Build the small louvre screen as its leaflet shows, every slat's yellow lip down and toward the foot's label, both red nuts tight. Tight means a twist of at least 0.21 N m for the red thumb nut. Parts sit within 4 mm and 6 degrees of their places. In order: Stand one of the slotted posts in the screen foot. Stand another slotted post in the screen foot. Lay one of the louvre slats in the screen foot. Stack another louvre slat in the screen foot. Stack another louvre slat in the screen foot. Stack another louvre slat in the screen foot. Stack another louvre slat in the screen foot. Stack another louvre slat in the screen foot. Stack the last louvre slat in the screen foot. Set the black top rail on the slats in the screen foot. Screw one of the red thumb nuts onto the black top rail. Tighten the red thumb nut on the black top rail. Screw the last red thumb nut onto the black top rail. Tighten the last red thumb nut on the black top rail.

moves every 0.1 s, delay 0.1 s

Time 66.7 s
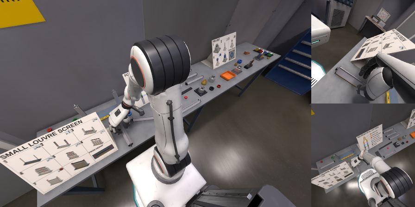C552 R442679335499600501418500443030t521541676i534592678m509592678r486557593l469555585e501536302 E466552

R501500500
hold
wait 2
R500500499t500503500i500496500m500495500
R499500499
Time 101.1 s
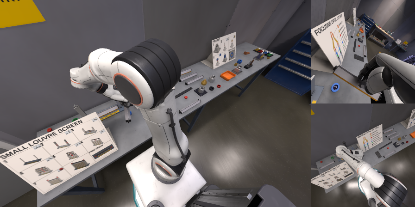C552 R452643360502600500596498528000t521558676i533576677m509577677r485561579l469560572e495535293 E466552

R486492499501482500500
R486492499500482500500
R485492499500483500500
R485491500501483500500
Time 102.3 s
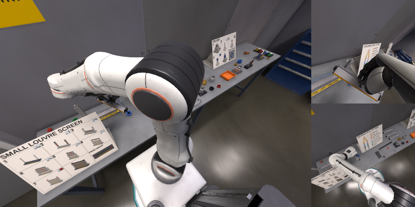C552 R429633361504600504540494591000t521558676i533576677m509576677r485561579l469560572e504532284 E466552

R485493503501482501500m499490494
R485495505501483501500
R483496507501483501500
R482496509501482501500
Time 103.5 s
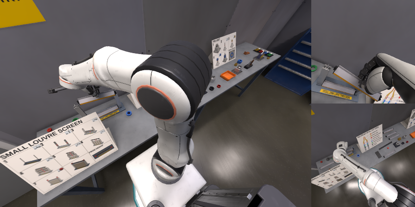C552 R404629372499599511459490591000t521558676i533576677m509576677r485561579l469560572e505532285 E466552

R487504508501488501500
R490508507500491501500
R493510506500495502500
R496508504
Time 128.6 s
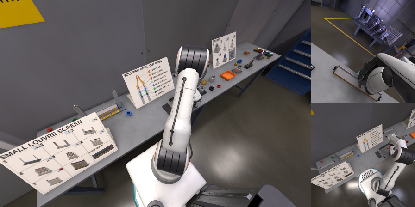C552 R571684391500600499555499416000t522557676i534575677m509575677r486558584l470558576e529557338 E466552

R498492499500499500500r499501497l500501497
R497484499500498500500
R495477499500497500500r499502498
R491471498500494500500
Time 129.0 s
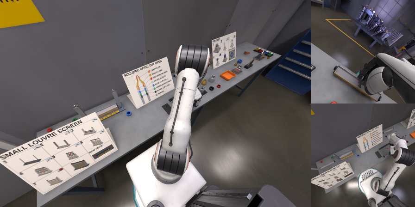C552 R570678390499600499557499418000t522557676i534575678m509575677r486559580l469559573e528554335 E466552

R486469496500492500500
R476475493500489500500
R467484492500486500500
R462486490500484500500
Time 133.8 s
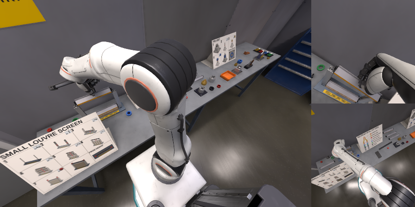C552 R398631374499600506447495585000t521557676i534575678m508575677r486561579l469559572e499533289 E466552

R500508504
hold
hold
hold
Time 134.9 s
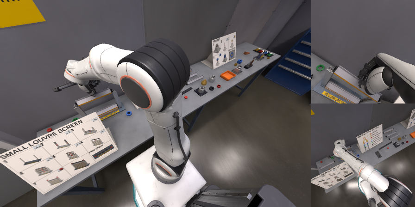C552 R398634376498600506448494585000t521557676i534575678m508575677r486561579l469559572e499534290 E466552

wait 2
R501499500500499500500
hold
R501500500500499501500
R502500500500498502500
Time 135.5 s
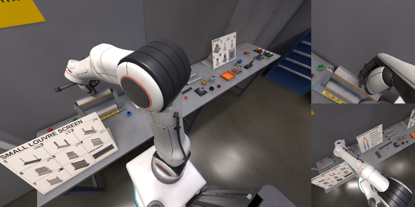C552 R398634376498600506447494584000t521557676i534575678m508575677r486561579l469559572e499534290 E466552

R502500500500497502500
R502501500
R502502500i497491496
R502503499499500500500
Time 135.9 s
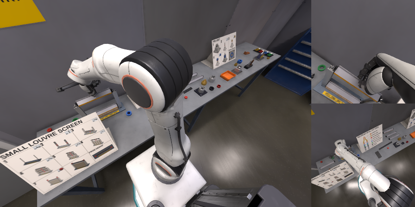C552 R398635376496600506444493583000t521557676i534575678m508575677r486561579l469559572e499533290 E466552

R502503499
R501503500
R501503500
R502503500
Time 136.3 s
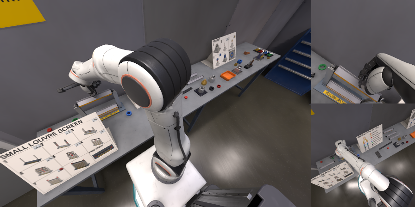C552 R398636376496600505444494583000t521557676i532575677m508575677r486561579l469559572e499534290 E466552

R502502500
R501501500
hold
R501499499
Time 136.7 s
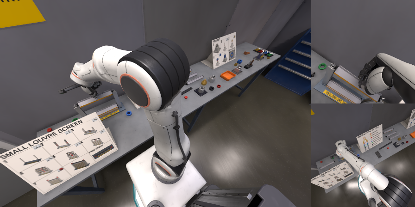C552 R398638376496600505444494583000t521557676i532575677m508575677r486561579l469559572e498534291 E466552

hold
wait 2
R501501500
R501503500
R501506500
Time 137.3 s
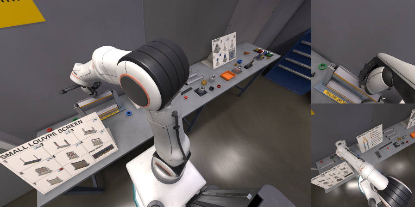C552 R398638376496600505444494583000t521557676i532575677m508575677r486561579l469559572e498534291 E466552

R501509500
R501514500
R501517499501500500500
R502518499t501517494i499492497
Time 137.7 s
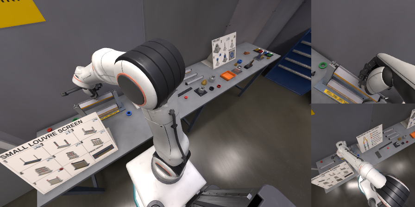C552 R398644376497600505444494583000t521557676i532575677m508575677r486561579l469559572e496535293 E466552

R501519498
R501521498
R501520499
R501518500501500500500
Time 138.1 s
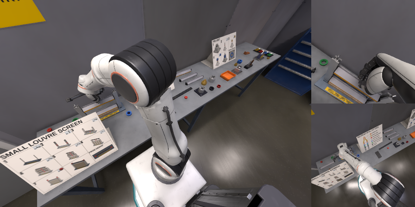C552 R398652375497600506444493583000t521557676i533575677m508575677r486561579l469559572e493536295 E466552

R501517500
R501514499
R501510499
R501506500
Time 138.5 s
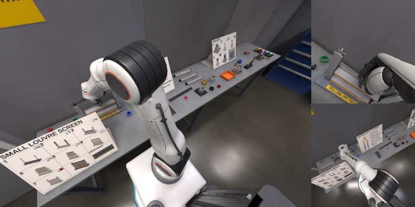C552 R398660376497600506444493583000t521557676i533575677m508575677r486561579l469559572e489537297 E466552

R501504500
hold
R501500499
R500499499
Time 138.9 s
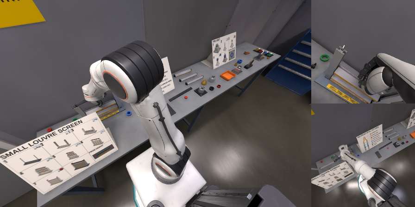C552 R398663376497600506444493583000t521557676i533575677m508575677r486561579l469559572e488538298 E466552

hold
R500499500
hold
hold
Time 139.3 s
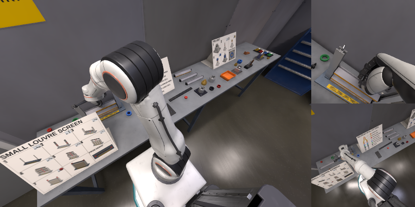C552 R397663376497600506444493583000t521557676i533575677m508575677r486561579l469559572e488538298 E466552

hold
R501499499500500500500t500509497i499496499m500496498
R500499499t500499500i500499500m500499500
Ri500501500m500501500
Rt500499500i500502500m500502500
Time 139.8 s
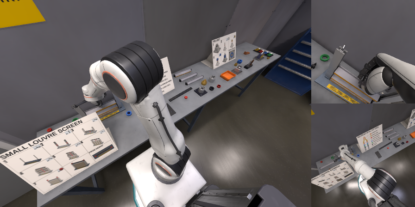C552 R397663375497600506444493583000t520556676i533576678m508575677r486561579l469559572e488538298 E466552

Rt501499500i500503500m500502500
Rt500498500i500503500m500503500
Rt500495500i500506500m500507500r500499502l500499502
Rt500495500i500506500r500497509l501497508
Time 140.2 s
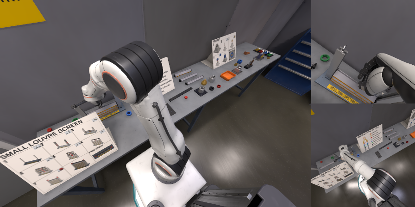C552 R397663375497600506444493583005t520553676i533579678m508579677r486561579l469559572e488538298 E466552

Rt501496500m501505500r500498506l501498505
Rr500499504l501497505
Rr500498505l501498504
hold
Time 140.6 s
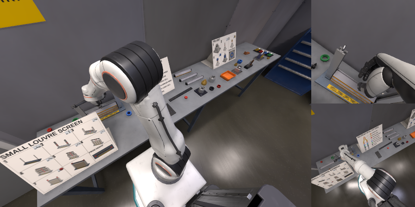C552 R397663375497600506444493583015t521549676i533584678m509585677r486558586l469556579e488538298 E466552

Rr500499504l501500503
Rt500499501r500500503
Rr500501502l500501502
Ri500501500
hold
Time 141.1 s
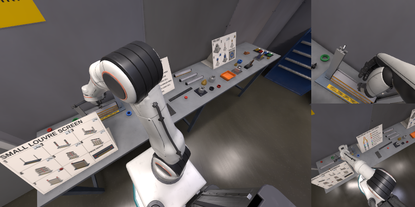C552 R397663375497600506444493583016t521548677i533584678m509585677r486557593l470555584e488538298 E466552

R502498499500501500500t500495500i500506501m500506501
R503498498500502500500t500494500
R505496495499505500500i500504500
R507493493499509500500m500501500
R510490490499512499500
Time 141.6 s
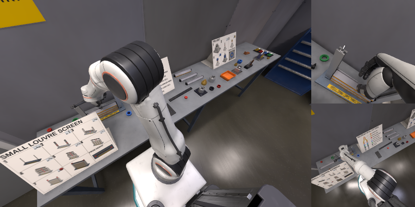C552 R398662374497600506449494586027t521542677i533590678m509591678r486557593l470555584e489537296 E466552

R513488487498515499500
R514488486498516499500
R515489486498517498500
R518491487498518498500
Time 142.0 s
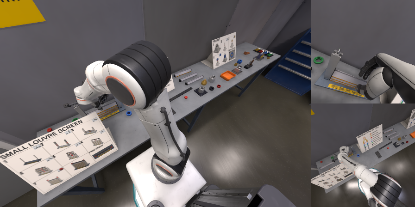C552 R404657369499600504470496595028t521542677i533591678m509591678r486557593l470555584e492535292 E466552

R522493489498518499500
R526494492498518499500
R529495494499518499500
R530496495499519499500
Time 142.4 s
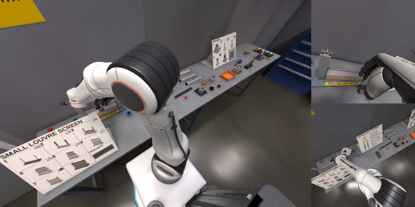C552 R412654364500600502495498600028t521542677i533591678m509591678r486557593l470555584e495534289 E466552

R530496494499519499500
R530496494499518499500
R529496494499518499500
R529496495499519499500
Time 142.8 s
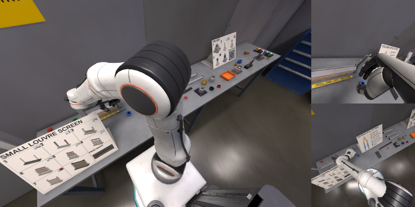C552 R425653362500600501523499597028t521542677i533591678m509591678r486557593l470555584e499533287 E466552

R530498497499518498500
R531500501499518498500
R532500507499519499500
R534501512499519499500
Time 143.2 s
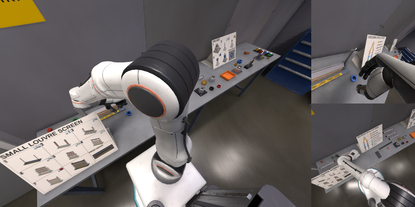C552 R440652361500600500552499585028t521542677i533591678m509591678r486557593l470555584e502533286 E466552

R535501515499519499500
R534502517500518499500
R535502518500518499500
R535503518500519499500
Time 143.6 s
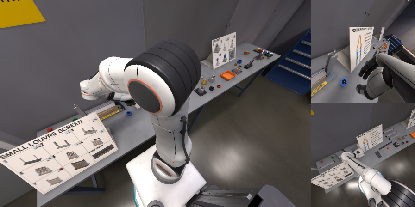C552 R452652366500600499571500570028t521542677i533591678m509591678r486557593l470555584e502533288 E466552

R535503518500519499500
R534503517500518499500
R535502518500519499500
R534502518500519499500
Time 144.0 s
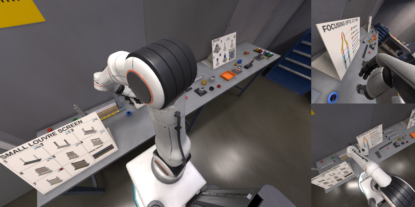C552 R467653373500600499588501547028t521542677i533591678m509591678r486557593l470555584e501534292 E466552

R532502518501518499500
R532502517501518498500
R533503518500518498500
R532504521500518499500
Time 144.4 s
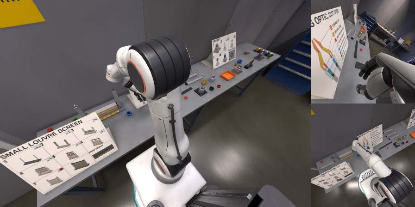C552 R483654382500600499599500517028t521542677i533591678m509591678r486557593l470555584e500536301 E466552

R532505523500519499500
R530505524500519499500
R526506525501518499500
R524506526501517499500
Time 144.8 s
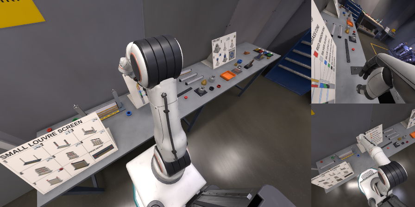C552 R495656391500600498600500491028t521542677i533591678m509591678r486557593l470555584e499539311 E466552

R525506526501518500500
R525506526501518500500
R525507525501518499500
R526506525500518499500
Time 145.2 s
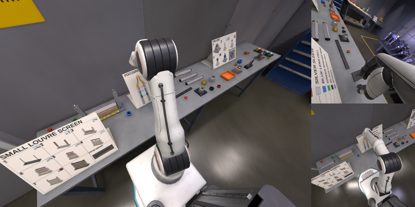C552 R507660404499600498592500461028t521542677i533591678m509591678r486557593l470555584e500548328 E466552

R528505527500518500500
R527505528501518500500
R525505526501518500500
R523505525501517500500
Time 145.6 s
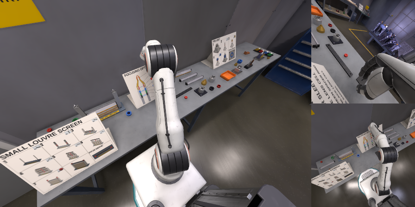C552 R518662416500600498577499436028t521542677i533591678m509591678r486557593l470555584e505560343 E466552

R523505523501517500500
R522505521501515500500
R518504517501512500500
R513503513501509500500
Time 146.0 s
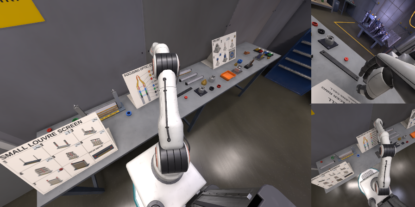C552 R527665426499600498559499419028t521542677i533591678m509591678r486557593l470555584e510574353 E466552

R508502508501506500500
R505501504
hold
R500499499501500500500
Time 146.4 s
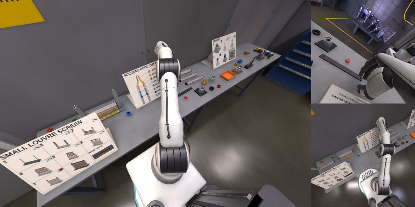C552 R530666429499600498552499415028t521542677i533591678m509591678r486557593l470555584e512578356 E466552

hold
hold
hold
R499499499
R498499498
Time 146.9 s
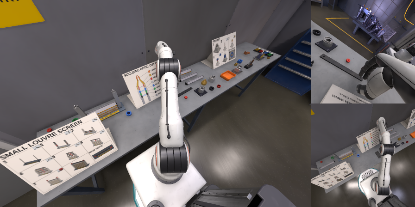C552 R530666429499600499552500415028t521542677i533591678m509591678r486557593l470555584e512578356 E466552

hold
hold
hold
B500497500
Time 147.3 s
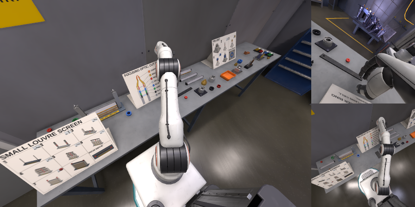C552 R530666429499600499552500415028t521542677i533591678m509591678r486557593l470555584e512577356 E466552

B500490500
B500479500
B500468500
B500459500
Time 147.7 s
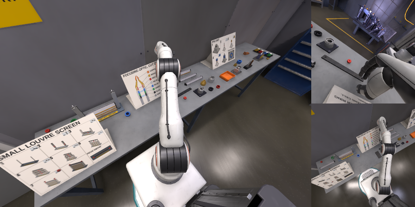C552 R530666429499600499552500415028t521542677i533591678m509591678r486557593l470555584e514577357 E466552

B500451500
B500444500
B499440500
B499437500
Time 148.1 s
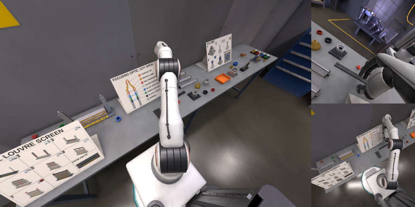C552 R530666429499600499552500415028t521542677i533591678m509591678r486557593l470555584e512577356 E466552

B500436500
B500435500
B500438499
B500443499
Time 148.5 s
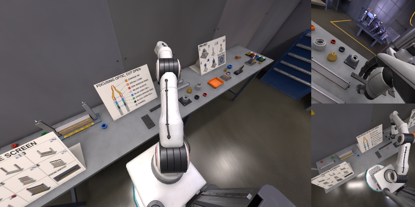C552 R530666429499600499552500415028t521542677i533591678m509591678r486557593l470555584e514578357 E466552

B500448500
B500457500
B500466500
B500476500
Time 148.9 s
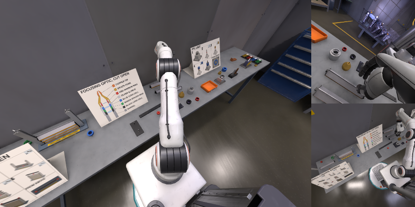C552 R530666429499600499552500415028t521542677i533591678m509591678r486557593l470555584e513577356 E466552

B500487500
hold
hold
hold
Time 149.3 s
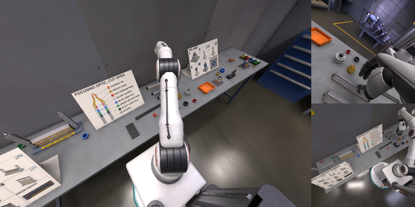C552 R530666429499600499552500415028t521542677i533591678m509591678r486557593l470555584e512577355 E466552

hold
R500501499t500504500i500498500m500496500
R499502499t500506500i500495500m500494500
R499506498t500506500m500494500
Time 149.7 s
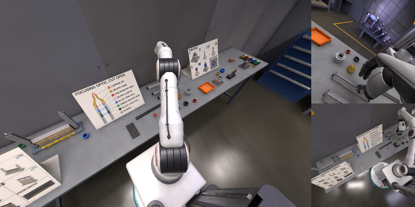C552 R530666429499600499552500415026t521543677i533590678m509590678r486557593l470555584e512578356 E466552

R499509498t500501500i500499500m500499500
R498513498t501505499i500498500m500497499l500500499
R497515499t500501500m500499500l501500500
R498516498
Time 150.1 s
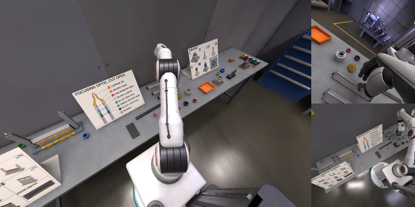C552 R529671429499600499552500415016t521548677i533586678m509585678r486557593l470555584e512579356 E466552

R498517498m500501500
R498518497
R499517497
R500513498
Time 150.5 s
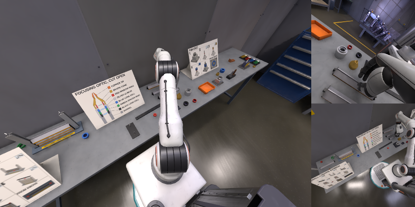C552 R528680428499600499552499415015t521549677i533584678m509584678r486557593l470555584e511582358 E466552

R500510499
R500506499
R500503499
hold
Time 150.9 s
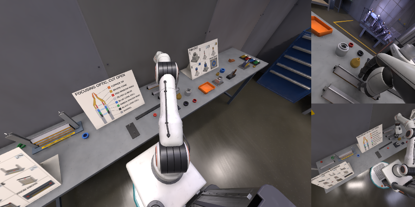C552 R528684428499600499552499415015t521549677i533584678m509584678r486557593l470555584e511584359 E466552

hold
hold
Rt500506500i500495500m500495500
hold
Rt500506500i500495500m500495500
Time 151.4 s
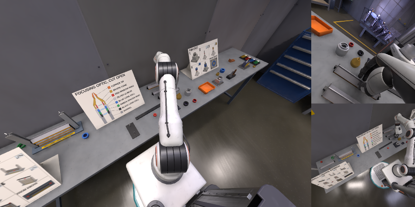C552 R528684428499600499552500415006t521553677i533581678m509581678r486557593l470555584e511584359 E466552

Rt500506500i500495500m500495500
Rt500505500i500495500m500495500
Rt500501500i500499500m500499500
Rt501508497i499497499m499497498r500500499l500500499
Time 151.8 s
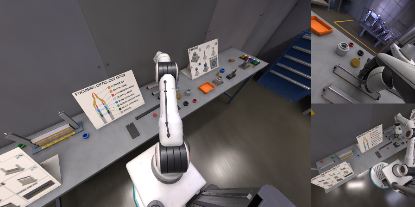C552 R528684428499600499552500415000t521556678i534577679m509577679r486557593l470555584e511584359 E466552

Rt502516494i498494497m499494496r500500496l500500496
Rt502520492i498491496m499491495l501500496
Rr500500496l501501496
Rt502519493i498490496m499490495r500500496l501501496
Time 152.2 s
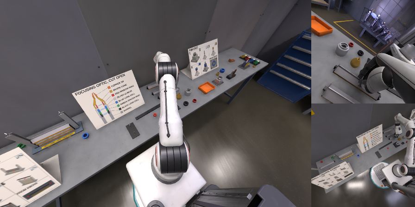C552 R528684428499600499552500415000t521559676i533577678m509577678r486557589l470556580e511584359 E466552

Rr500501496
Rr500501496l500501497
Rm500490496r500501496l500501497
hold
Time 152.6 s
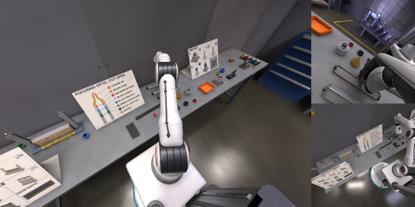C552 R528684428499600499552500415000t521559676i533576678m508577677r486558584l470557576e511584359 E466552

Rr499501497l500501497
hold
Rr499502498l500501498
hold
R500497499
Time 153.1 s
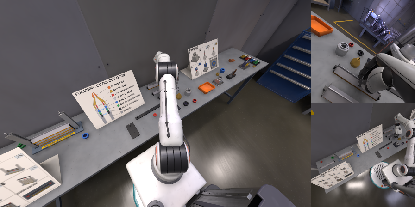C552 R528684428499600499552500415000t521558676i533576678m509577678r486559580l469559572e511584359 E466552

R500494499i498491497r500502499l500501500
R499486498500498500500
R499478498500497500500
R497470496500496500500
